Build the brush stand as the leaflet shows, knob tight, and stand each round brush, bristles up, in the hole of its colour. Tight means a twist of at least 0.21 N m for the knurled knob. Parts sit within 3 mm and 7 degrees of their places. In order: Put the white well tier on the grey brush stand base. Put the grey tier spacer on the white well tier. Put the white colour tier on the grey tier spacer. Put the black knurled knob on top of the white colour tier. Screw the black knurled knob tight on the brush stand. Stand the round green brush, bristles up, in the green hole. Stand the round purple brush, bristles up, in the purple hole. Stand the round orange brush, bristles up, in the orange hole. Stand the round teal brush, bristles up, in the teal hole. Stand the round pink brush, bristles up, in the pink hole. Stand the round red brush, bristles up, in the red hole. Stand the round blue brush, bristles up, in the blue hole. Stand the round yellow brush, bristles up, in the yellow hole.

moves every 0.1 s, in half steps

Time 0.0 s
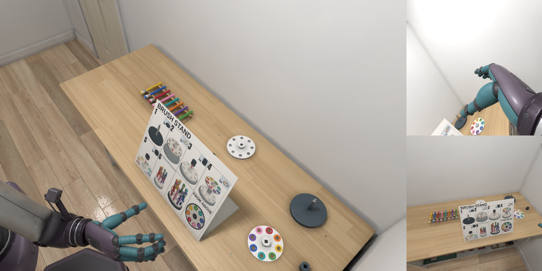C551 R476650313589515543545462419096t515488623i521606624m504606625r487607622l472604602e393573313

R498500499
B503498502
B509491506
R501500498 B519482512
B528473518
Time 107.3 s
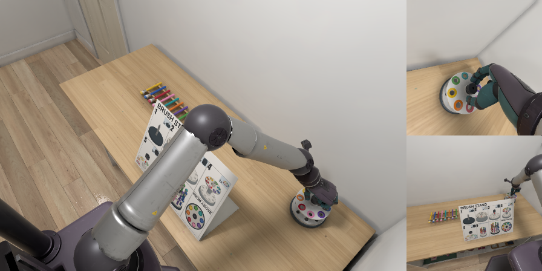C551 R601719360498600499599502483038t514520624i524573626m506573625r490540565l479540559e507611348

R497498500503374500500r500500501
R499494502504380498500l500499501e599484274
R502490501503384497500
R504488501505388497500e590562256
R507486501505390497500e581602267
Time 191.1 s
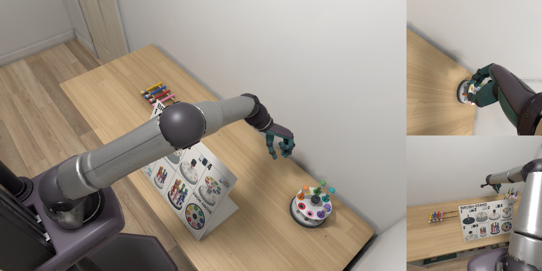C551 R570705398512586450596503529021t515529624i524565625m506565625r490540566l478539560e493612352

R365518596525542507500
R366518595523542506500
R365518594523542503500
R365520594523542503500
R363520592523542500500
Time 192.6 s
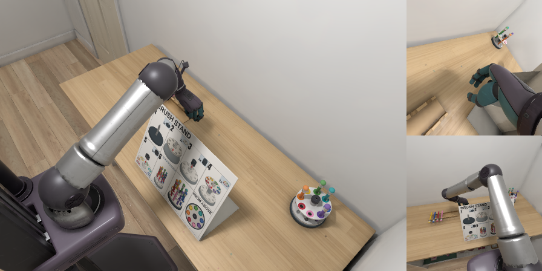C551 R492718456496600500586504450021t515529624i524565625m506565625r490540566l478539560e476618393

R360526590534538484500
R360524590538538482500
R362526591539538480500
R363528592543536478500
R368530589545532477500
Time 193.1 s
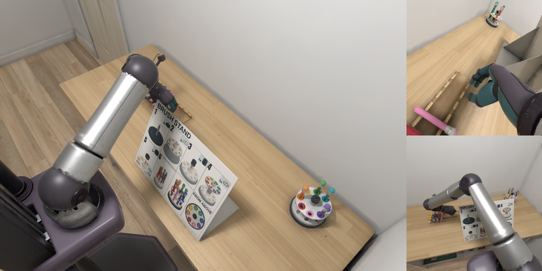C551 R466723475511597523572508431021t515529624i524565625m506565625r490540566l478539560e460626409

R384532579542528480500
R403530565538522482500
R434528547529516487500
R458524530518510491500
R479516516
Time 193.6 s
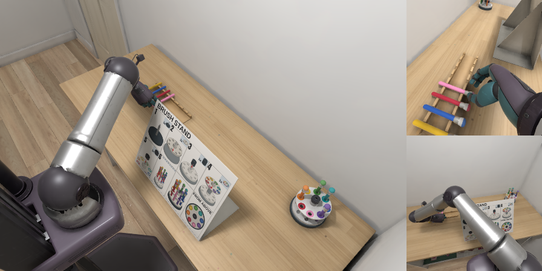C551 R450729489527587541562516424021t515529624i524565625m506565625r490540566l478539560e445634418

hold
R497502500503500500500
R497498497
hold
hold
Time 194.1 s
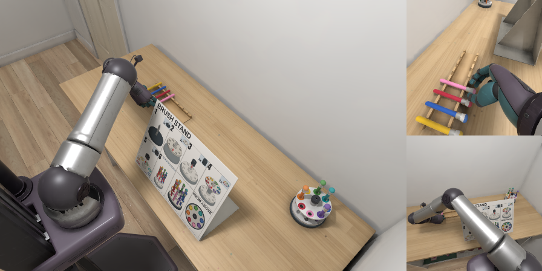C551 R448730490528586542562517424021t515529624i524565625m506565625r490540566l478539560e444636419

R500498497
hold
hold
R504500495
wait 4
R500504497
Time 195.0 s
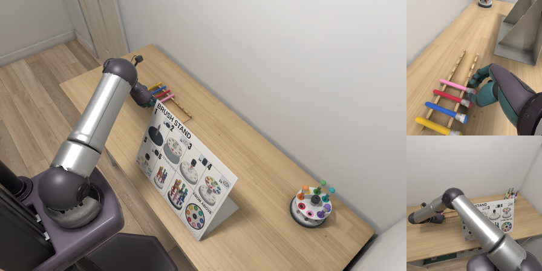C551 R449731490528586542562518424021t515529624i524565625m506565625r490540566l478539560e444636419

R503512497
R504526498
R507536501501500498500
R506536502
R506530502
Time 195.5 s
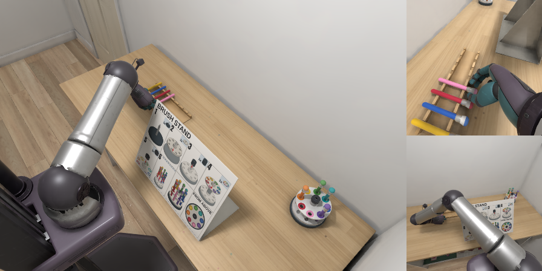C551 R450735490528586542562517424021t515529624i524565625m506565625r490540566l478539560e444639420

R504518501
hold
hold
hold
hold
Rt500505500i500497500m500496500
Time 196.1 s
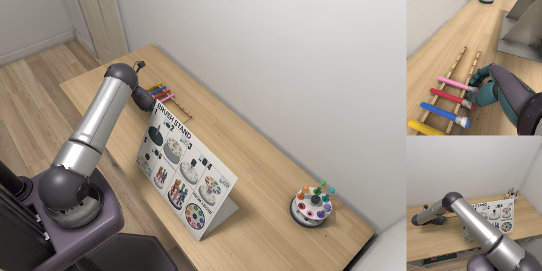C551 R450738490528586543562517424021t515529624i524565625m506564625r490540566l478539560e443641421

hold
Rm500496500
Rt500499500i500497501m501500500
Ri500497501
Ri500496500
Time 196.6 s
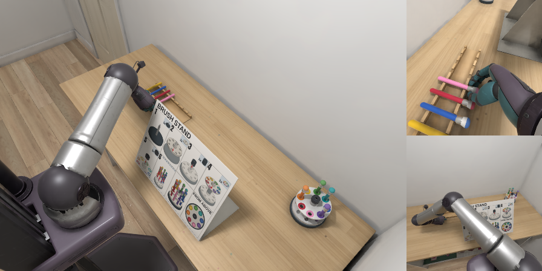C551 R450738490528586543562517424015t515531624i524560626m507562625r490540566l478539560e443641421

Ri500494500m499500500
Ri500496500
R500496497t501508498i499497499m499497499r500500499l500501499
R500490497t501515496i499495497m500494498r500500497l501500498
R500480497t501516495i499494497m500493497l501501497
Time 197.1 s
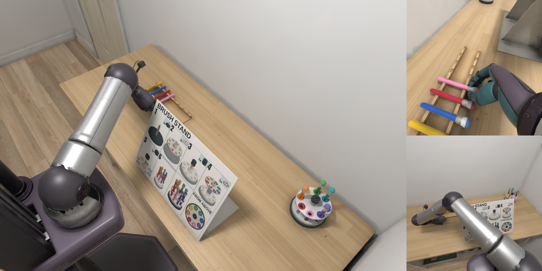C551 R450737490528586543562517424012t515533624i524558626m506561625r490540564l479539558e444641420

R502464494t501511497m500495498r500500497
R512448489502506504500r500500497l501500497
R529432480505514507500r500500497l500500498
R552424465511528512500r500500497l500500498
R579424448517542517500r500500497l500500498
